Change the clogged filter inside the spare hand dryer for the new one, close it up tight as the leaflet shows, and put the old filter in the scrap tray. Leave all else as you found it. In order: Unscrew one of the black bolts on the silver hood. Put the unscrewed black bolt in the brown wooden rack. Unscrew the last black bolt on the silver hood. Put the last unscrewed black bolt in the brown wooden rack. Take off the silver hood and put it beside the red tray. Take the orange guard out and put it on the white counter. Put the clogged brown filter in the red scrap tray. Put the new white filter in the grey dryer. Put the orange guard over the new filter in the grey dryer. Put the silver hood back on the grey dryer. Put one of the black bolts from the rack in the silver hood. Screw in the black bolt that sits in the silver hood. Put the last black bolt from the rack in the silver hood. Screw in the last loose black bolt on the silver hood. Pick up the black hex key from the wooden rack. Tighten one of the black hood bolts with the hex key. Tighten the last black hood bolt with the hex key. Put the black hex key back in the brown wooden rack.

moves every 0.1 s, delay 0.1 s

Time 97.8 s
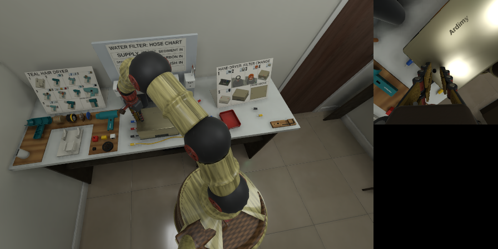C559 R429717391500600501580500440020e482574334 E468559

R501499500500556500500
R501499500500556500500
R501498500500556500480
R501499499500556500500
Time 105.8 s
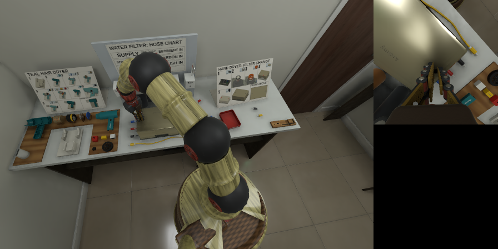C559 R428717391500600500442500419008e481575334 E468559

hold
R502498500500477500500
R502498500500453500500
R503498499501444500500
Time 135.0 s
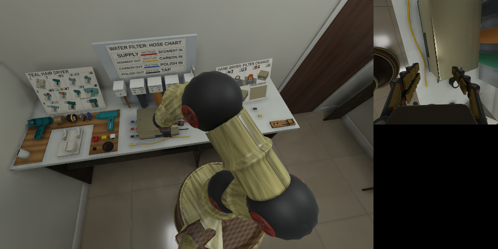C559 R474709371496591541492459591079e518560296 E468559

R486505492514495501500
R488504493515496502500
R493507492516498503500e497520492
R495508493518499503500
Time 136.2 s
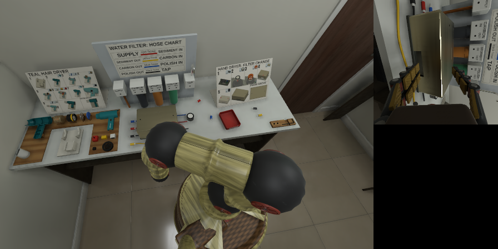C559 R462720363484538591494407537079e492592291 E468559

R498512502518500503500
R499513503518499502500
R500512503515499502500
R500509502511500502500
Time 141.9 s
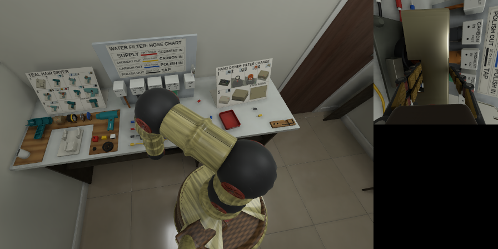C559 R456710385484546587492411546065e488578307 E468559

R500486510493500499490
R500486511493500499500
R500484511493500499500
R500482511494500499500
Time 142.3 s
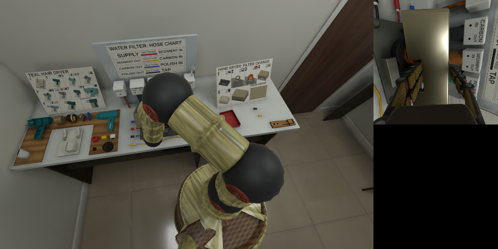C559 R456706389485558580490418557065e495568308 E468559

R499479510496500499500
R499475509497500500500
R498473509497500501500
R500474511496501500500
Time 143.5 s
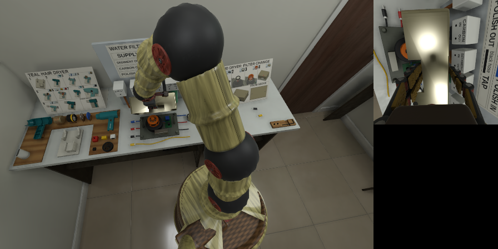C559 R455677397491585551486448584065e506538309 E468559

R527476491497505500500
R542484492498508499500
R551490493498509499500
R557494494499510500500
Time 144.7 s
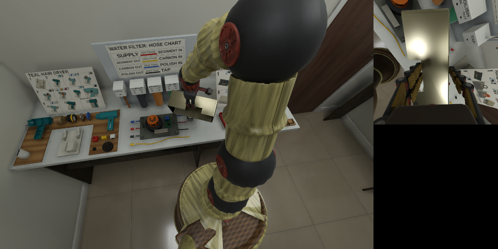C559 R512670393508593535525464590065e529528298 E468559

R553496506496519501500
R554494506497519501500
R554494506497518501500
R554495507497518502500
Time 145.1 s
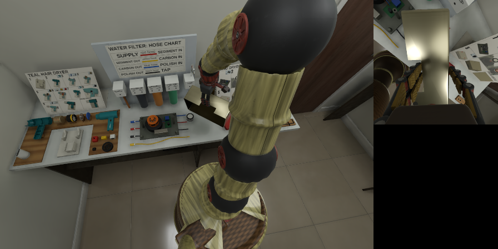C559 R537670396513596524553473581065e534529302 E468559

R553496509497518502500
R553499511497517502500
R552501512498516502500
R553501513498516503500
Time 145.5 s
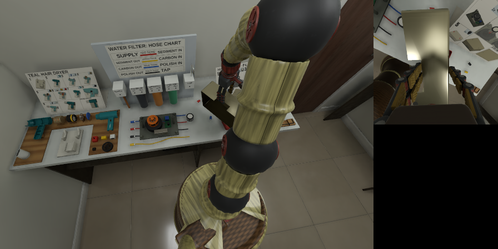C559 R557670400513598514571480568065e540532311 E468559

R555500513498516503500
R555501512498516503500
R555503511499516503500
R553505510499515503500
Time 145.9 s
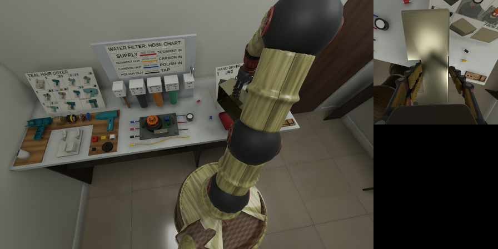C559 R582672407509599506588490547065e550537321 E468559

R552509510498513503500
R548514508498510503500
R544520506500508503500
R537524502500506502500
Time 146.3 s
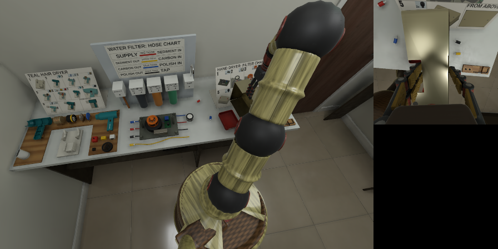C559 R604679412502600501595497530065e563547331 E468559

R529526499499504502500
R517525498
R509522497501501500500
R502511497
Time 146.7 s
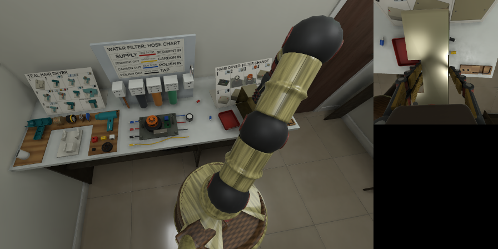C559 R615692412499600500597500525065e573556338 E468559

hold
hold
hold
R500497499500500500500
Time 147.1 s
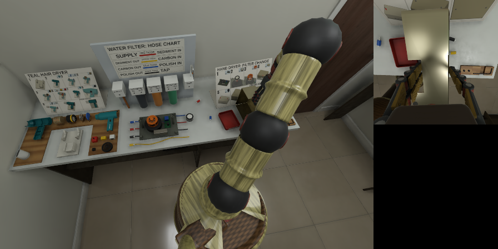C559 R615694412500600501597500525065e575557340 E468559

hold
R499501499
R499508498
R499512497
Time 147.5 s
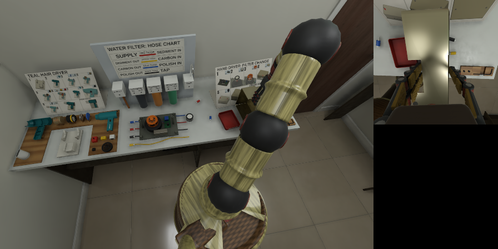C559 R615696412500600501597500525065e575558340 E468559

R499510498
R499505499
R499501498
hold
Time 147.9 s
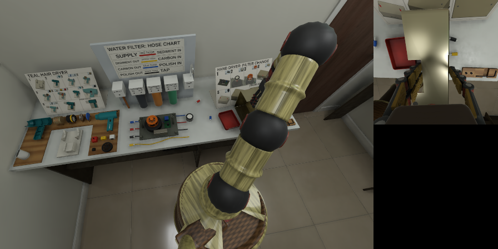C559 R615701412500600500597500525065e576561342 E468559

hold
hold
hold
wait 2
R499496497
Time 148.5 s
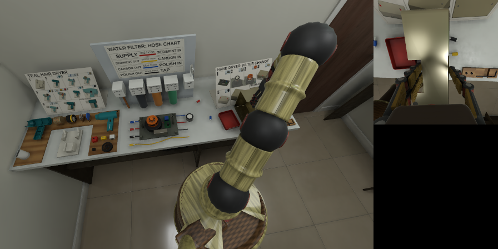C559 R615701412499600500597501525065e576561342 E468559

R498496497
hold
hold
hold
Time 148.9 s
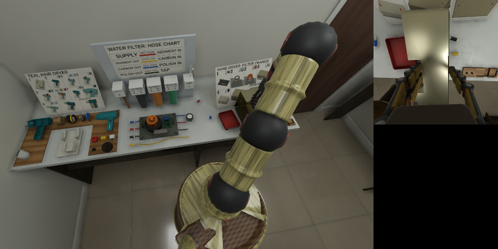C559 R615701412499600501597500525065e576561342 E468559

R500498498500500500515
hold
R499498498
hold
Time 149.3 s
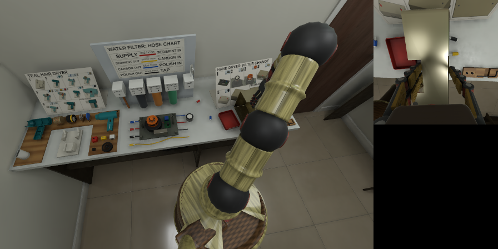C559 R615701412499600501597501525065e576561342 E468559

hold
hold
hold
hold
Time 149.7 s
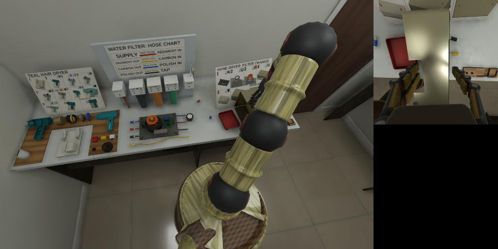C559 R615701412499600501597500525080e576561343 E468559

R500498498
R500496498
R500493499
R499489499500499500500
R498486498500497500480
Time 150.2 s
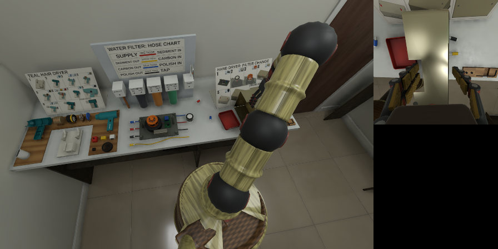C559 R615700412499600500597500525080e576561342 E468559

R493486498500492500500
R488488497500486500500
R481492497500478500500
R476495497500471500500
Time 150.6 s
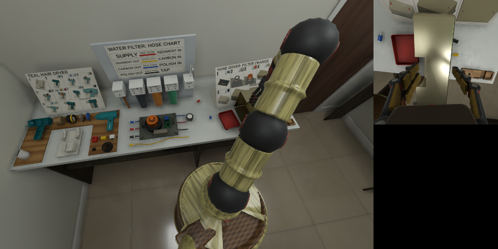C559 R612695412499600500593500536080e573557340 E468559

R472497497500466500500
R470498497500463500500
R470499497500462500500
R469501496500462500500
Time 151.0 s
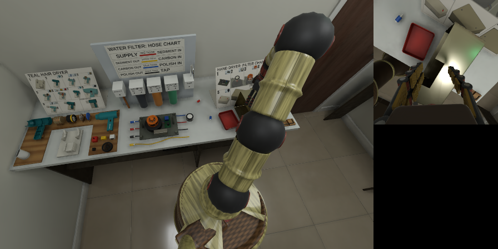C559 R601694411500600500565500576060e568554339 E468559

R469501495500462501500
R468500495500463501484
R464499495500468500500
R460499495500474500500
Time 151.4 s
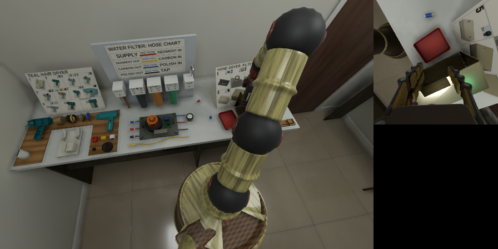C559 R588696410500600500513500599060e561552339 E468559

R454501493500482501500
R449502493500489501500
R444503492500495501500
R441504493
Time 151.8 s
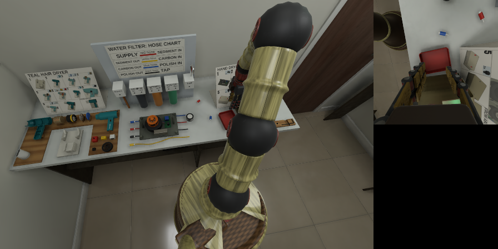C559 R572696408500600500486500599050e552549338 E468559

R439505493
R439505493
R439504493
R438504493
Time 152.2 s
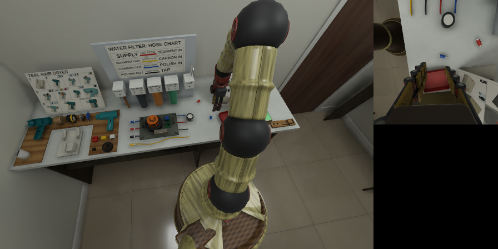C559 R543699405500600500483500598044e540548337 E468559

R438504494
R438504495
R438504495
R437504494
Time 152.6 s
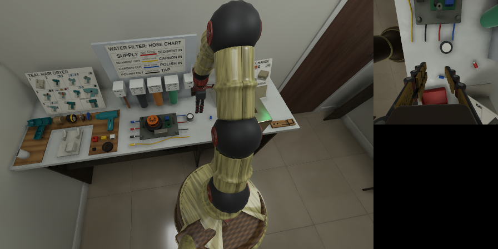C559 R517701403501600500483500598044e527549338 E468559

R437504494
R438505493
R438505493
R438505494
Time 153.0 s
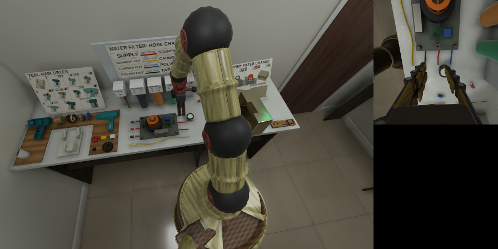C559 R490704400501600500483501598044e513552338 E468559

R440504495
R442505494
R447505495
R454507496
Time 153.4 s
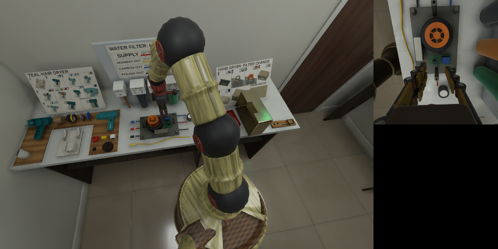C559 R464707397501600500483501598044e499557337 E468559

R465508497
R474508498
R486507499
R495505499
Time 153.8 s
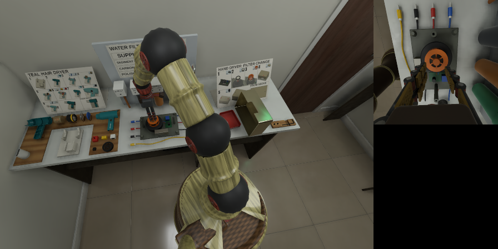C559 R448711396500600500483501599044e491562338 E468559

R500502500
hold
hold
hold
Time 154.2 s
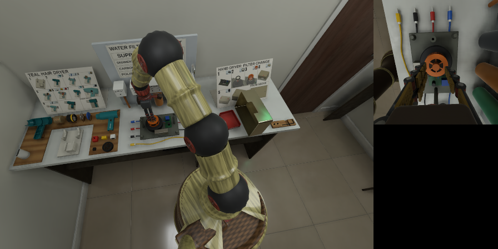C559 R446713395500600500483500599044e489564338 E468559

hold
R503498500
R504498501
hold
hold
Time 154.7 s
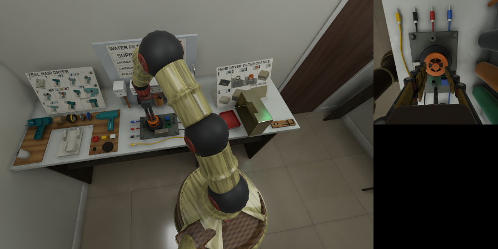C559 R447712396500600500483500599044e489564338 E468559

hold
R501501499
R501504498
R502508498
R502511499
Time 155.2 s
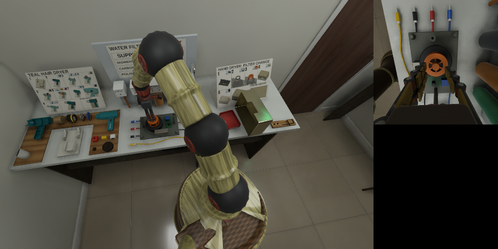C559 R447714396500600500483500599044e489564339 E468559

R502513499
R502513499
R502509500
R502505500
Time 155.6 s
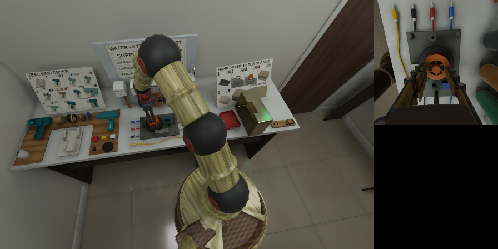C559 R447720395500600499483501599044e487568341 E468559

hold
hold
hold
R501499499500500500460
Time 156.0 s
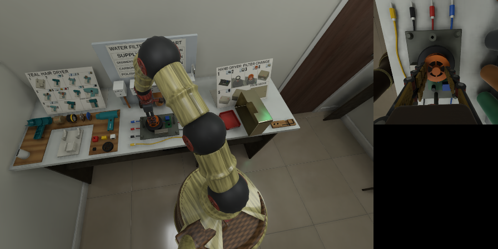C559 R447721395500600500483500599044e487569341 E468559

R501499500500500500460
R501498500500500500460
R502498500
R502498499500500500460
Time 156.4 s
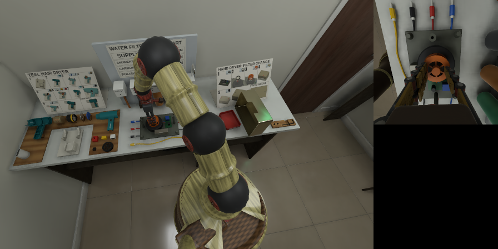C559 R447721395500600500483500599040e487569341 E468559

R502498499500500500463
hold
hold
hold
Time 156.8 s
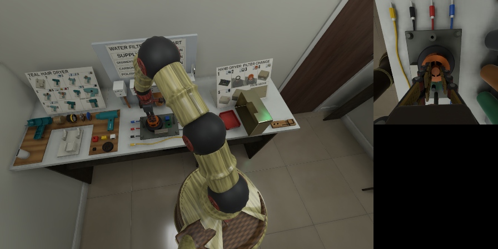C559 R447721395500600500483500599020e487569341 E468559

hold
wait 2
R501497499
R501495499
R501491499
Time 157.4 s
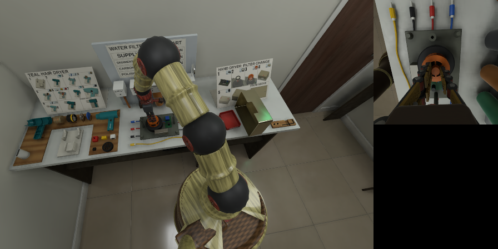C559 R447721395500600500483500599020e487569341 E468559

R501485499
R502477499
R505472499
R513470500
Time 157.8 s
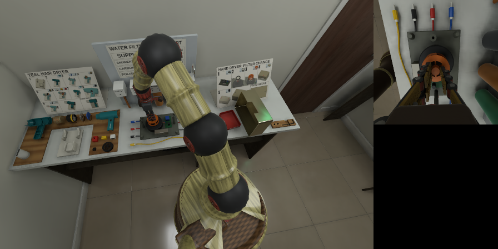C559 R447716395500600500483500599020e489565339 E468559

R523472499
R538478495
R550484493
R559491491
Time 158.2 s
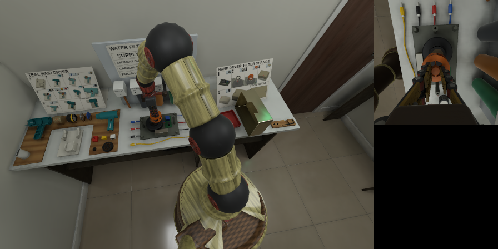C559 R457705395500600500483500599020e497557335 E468559

R564495491
R565499491
R565499491
R565500490
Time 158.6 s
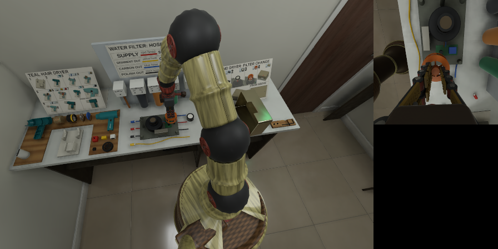C559 R482703392499600500483500599020e510550332 E468559

R564502491
R561508491
R556515491
R548524493
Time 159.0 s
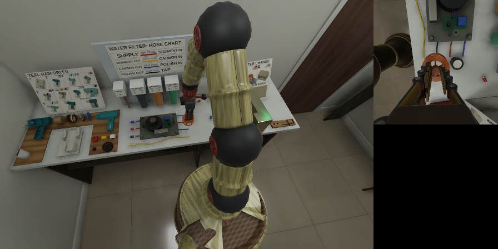C559 R506704389499600500483500599020e523547332 E468559

R541531494
R530536495
R520537495
R511535496
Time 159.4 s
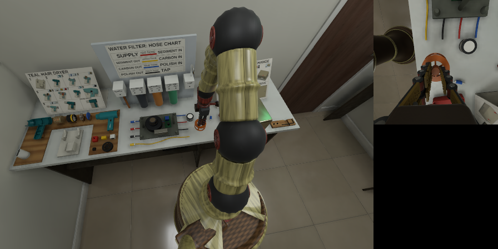C559 R526718386499600499483501599020e531553340 E468559

R505531497
R501523498
R500516498
R500508499
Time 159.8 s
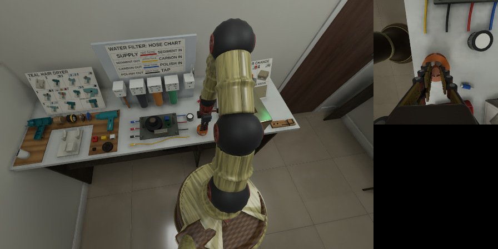C559 R530731385500600499483501599020e532563349 E468559

R500503499
hold
hold
R500499499
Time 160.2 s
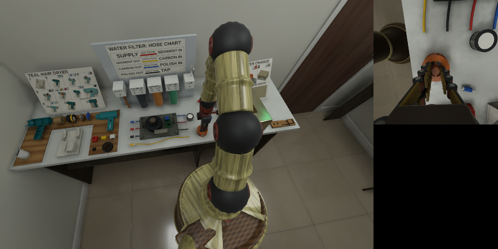C559 R530734385500600499483500599020e532565350 E468559

hold
hold
hold
R498498497
hold
